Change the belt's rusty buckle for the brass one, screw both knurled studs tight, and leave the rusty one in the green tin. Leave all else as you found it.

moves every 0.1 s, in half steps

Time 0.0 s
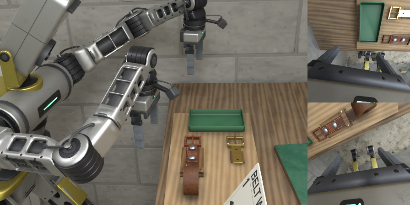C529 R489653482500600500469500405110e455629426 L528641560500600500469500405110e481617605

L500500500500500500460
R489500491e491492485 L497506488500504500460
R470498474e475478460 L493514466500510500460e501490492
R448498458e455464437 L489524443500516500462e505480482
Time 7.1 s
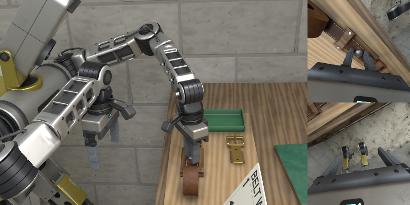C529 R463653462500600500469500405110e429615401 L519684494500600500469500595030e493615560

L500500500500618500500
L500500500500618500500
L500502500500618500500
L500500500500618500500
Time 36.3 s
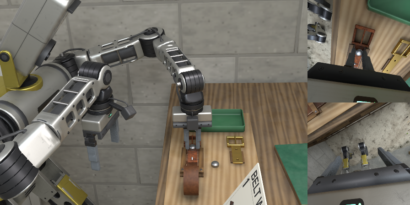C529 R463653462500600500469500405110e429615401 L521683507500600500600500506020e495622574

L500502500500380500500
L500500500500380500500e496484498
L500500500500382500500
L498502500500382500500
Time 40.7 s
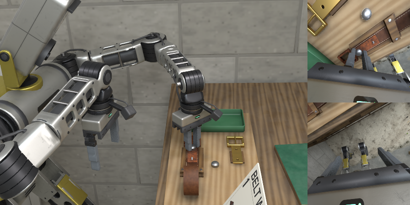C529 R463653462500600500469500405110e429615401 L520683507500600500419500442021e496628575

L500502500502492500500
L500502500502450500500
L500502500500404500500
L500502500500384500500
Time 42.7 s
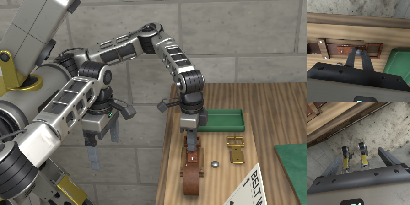C529 R463653462500600500469500405110e429615401 L520683507500600500517500599021e494618573

L502500500500382500500
L502500500500382500500
L500500500500390500500
L500500500500430500500
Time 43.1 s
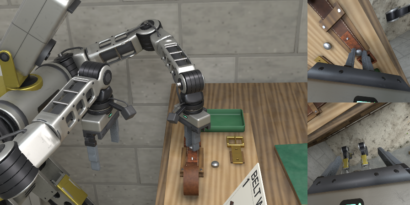C529 R463653462500600500469500405110e429615401 L520683507500600500436500577021e493616572

L500500500500474500500
hold
hold
L500500502500500500515
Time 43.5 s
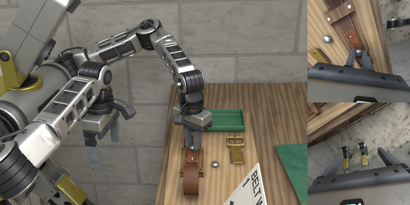C529 R463653462500600500469500405110e429615401 L520683507500600500427500569021e493615572

L500500502500500500509
hold
hold
L500500498500510500500
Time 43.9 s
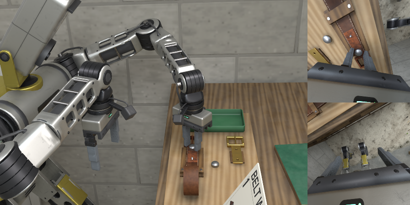C529 R463653462500600500469500405110e429615401 L520683507500600500428500569030e493615572

L500498500500550500500
L500496500500594500500e502506500
L500496500500614500500
L500498500500618500500
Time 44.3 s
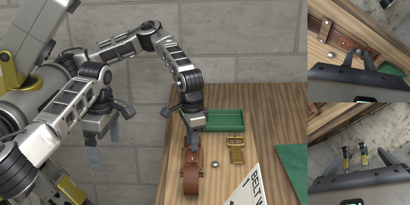C529 R463653462500600500469500405110e429615401 L521682507500600500488500599030e494617573

L500500502500620500500
L500500500500620500500
L500500498500618500500
L500500500500618500500e502508502
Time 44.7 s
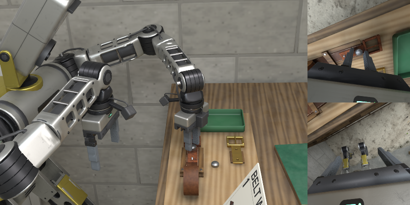C529 R463653462500600500469500405110e429615401 L520682507500600500570500571030e495620574

L500500500500618500500
L500500500500618500500
L500500500500618500500
L500500500500618500500
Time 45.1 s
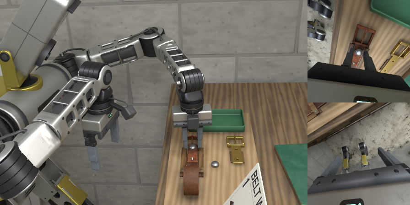C529 R463653462500600500469500405110e429615401 L521682507500600500600500490030e495623574

L500500500500618500500e502508500
L500500500500618500500
L500500500500618500500
L500502500500618500500
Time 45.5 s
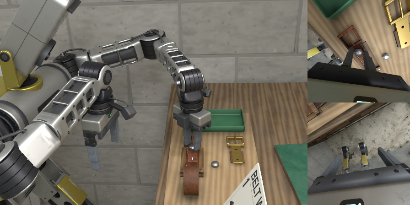C529 R463653462500600500469500405110e429615401 L520682507500600500555500416030e495625575

L500500500500618500500e500504502
L500500500500618500500
L500500500500618500500
L502502502502618500500
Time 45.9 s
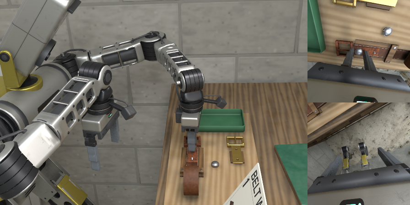C529 R463653462500600500469500405110e429615401 L521682507500600500470500405030e496627575

L502504502502618500500
L500504500500610500500
L500504500500570500500
hold
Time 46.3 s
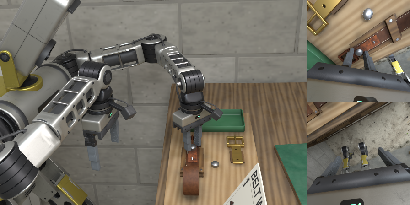C529 R463653462500600500469500405110e429615401 L521683507500600500419500442030e496629575

hold
hold
L500500500500500500470
hold
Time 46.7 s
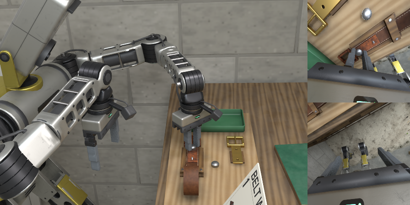C529 R463653462500600500469500405110e429615401 L521683507500600500419500442021e496629575

L500500500
hold
L500500500500472500500e498492502
L500500500500426500500
L500500500500394500500
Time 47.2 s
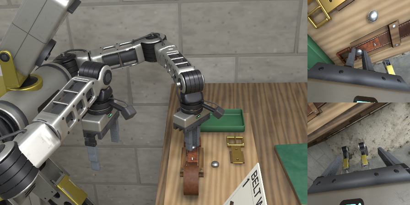C529 R463653462500600500469500405110e429615401 L521683507500600500436500423021e496628575

L500500500500382500500
L500500500500380500500e498488500
L500500500498380500500
L500500502498382500500
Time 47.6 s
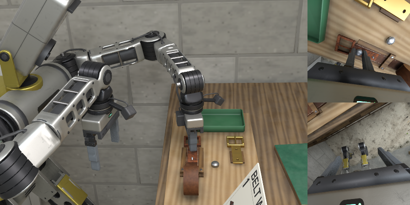C529 R463653462500600500469500405110e429615401 L521683507500600500520500402021e496626574

L500500502500382500500
L500500500500380500500
L500500500500380500500e496484500
L500500500500382500500
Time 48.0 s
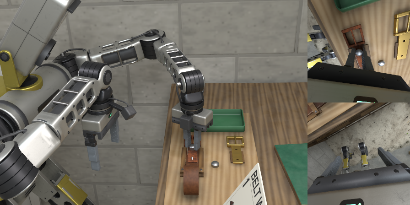C529 R463653462500600500469500405110e429615401 L521683507500600500589500454021e495624574

L500500500500382500500
L500500500500380500500
L500498500500380500500
L500498500500382500500
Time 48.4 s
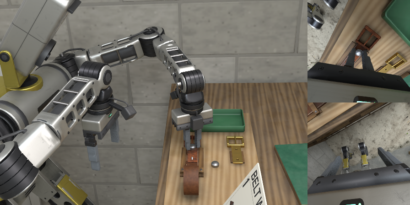C529 R463653462500600500469500405110e429615401 L521683507500600500591500541021e495622574

L500498500500382500500e496484498
L500498500500380500500
L500498498500380500500
L500498498500382500500
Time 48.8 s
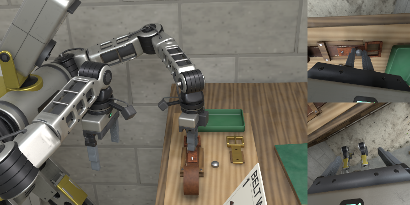C529 R463653462500600500469500405110e429615401 L521683507500600500525500597021e494619574

L500498500500382500500
L500500500500380500500e496482496
L500500500500380500500
L500496500500408500500
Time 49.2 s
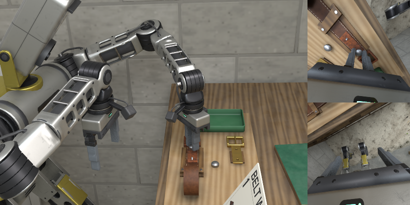C529 R463653462500600500469500405110e429615401 L521683507500600500440500580021e493616573

L498490500500456500500
L498488500
hold
L500498500
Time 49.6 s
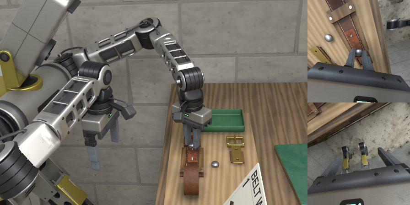C529 R463653462500600500469500405110e429615401 L520681507500600500426500567021e493615573

hold
hold
hold
L514496495500510500500
L527492488500526500500
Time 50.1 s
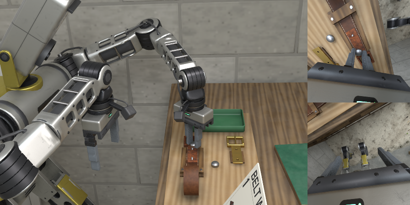C529 R463653462500600500469500405110e429615401 L522680506500600500430500571021e493615572

L533494485500552500500
L533498485500576500500
L533500485500588500500
L531500485500590500500
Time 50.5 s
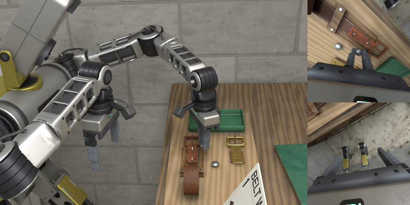C529 R463653462500600500469500405110e429615401 L529680503499600500479500598021e495619566

L531504485500590498500
L531508485500586498500
L527514488500568500500
L523522490500546500500
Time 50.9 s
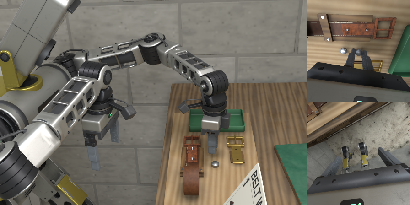C529 R463653462500600500469500405110e429615401 L536682500499600500535500594021e496623560

L513522493500522498500
L504520498
L500512500500502500500
L502504500500500500514
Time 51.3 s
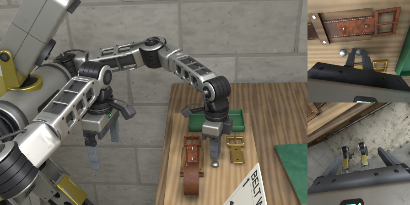C529 R463653462500600500469500405110e429615401 L537685499500600500541500591021e496626559

hold
L500500500
hold
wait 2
L496482504500506500500
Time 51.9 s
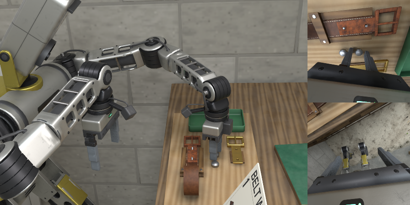C529 R463653462500600500469500405110e429615401 L537685499500600500540500592035e496626558

L493466509500516500500
L482468520500548500500e496478530
L470482531500580500533e498484548
L467492537500598502500e497492556
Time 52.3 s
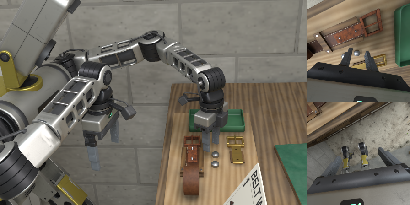C529 R463653462500600500469500405110e429615401 L533680503501600500569500572053e495622565

L465498537500604502500
L463500537500604500500
L463500537500596500500
L467500533500564502500
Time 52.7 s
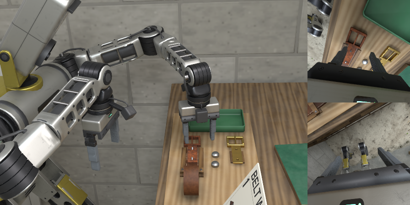C529 R463653462500600500469500405110e429615401 L525679512501600500600499504068e494622577

L472500526500532502500
L485500513
L494500504500502500500
hold
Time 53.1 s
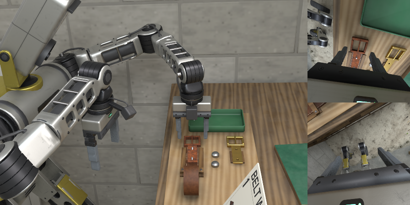C529 R463653462500600500469500405110e429615401 L521679515500600500599500490068e493622582

hold
hold
L500516498500498500500
L498532498500496500500
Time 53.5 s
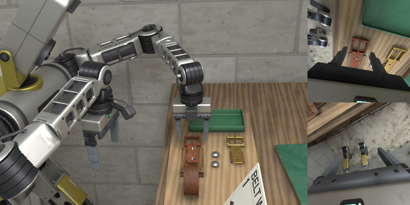C529 R463653462500600500469500405110e429615401 L521682515500600500600500491068e494623582

L498534498500496500500
L498522500
L500510500
L500504500
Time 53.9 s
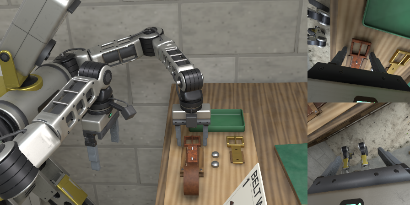C529 R463653462500600500469500405110e429615401 L521686515500600500600500492068e494625582

hold
L500500500500500500460
L500500500500500500460
L500500500500500500460
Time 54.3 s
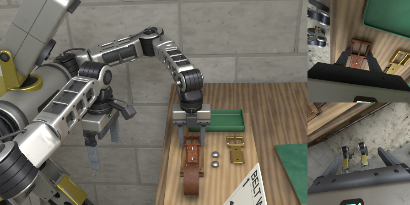C529 R463653462500600500469500405110e429615401 L521686515500600500600500492051e494625582

L500500500500500500490
L500500500500500500490
L500500500500500500490
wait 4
L500490500
L500478500
L502466502
L509460509500508500500
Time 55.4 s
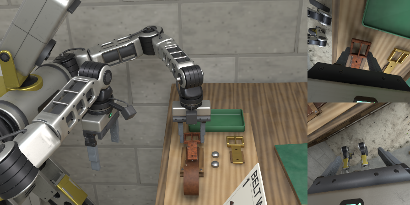C529 R463653462500600500469500405110e429615401 L521682515500600500600500492051e494624582

L526464526502538500500
L544472543504568500500e495492512
L553486554504590500500e494500521
L555498558502600498500e496508522
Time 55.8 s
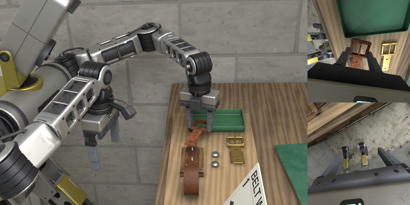C529 R463653462500600500469500405110e429615401 L529676523501600501586500449051e493622585

L559504557502604498500
L559500555502606496500
L557500554502604496500
L554500552502598496500
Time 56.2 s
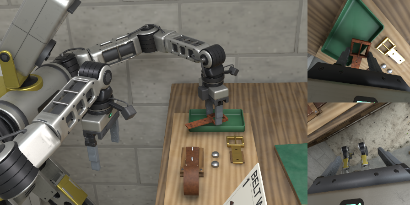C529 R463653462500600500469500405110e429615401 L542676536504600500525500403051e492625589

L546500542502572496500
L531500530500542498500
L515500517500518500500
hold
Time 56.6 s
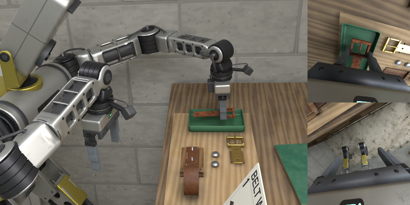C529 R463653462500600500469500405110e429615401 L549677542505600499489500401051e492627591

hold
L500498498
hold
hold
hold
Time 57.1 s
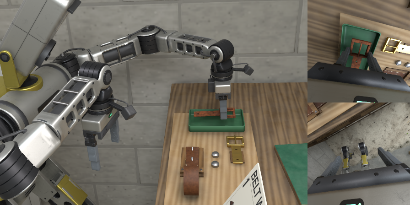C529 R463653462500600500469500405110e429615401 L549676543505600499489500401051e492627590

L506512502
L512524505
L510532503
L504532502
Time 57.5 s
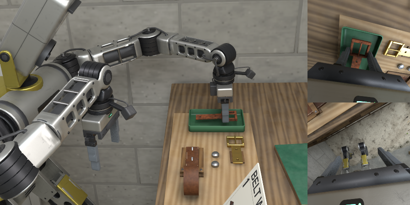C529 R463653462500600500469500405110e429615401 L551681543505600499489500401051e492629590

L500526500
L500518500
hold
L500504500500500500514
